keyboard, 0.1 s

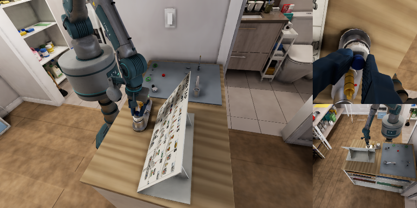R -142 511 473, -16 99 4, -97 -16 19, 21. Base. Camera 615, -6 70 71, 100 8 0

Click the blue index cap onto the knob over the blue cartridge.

> x6
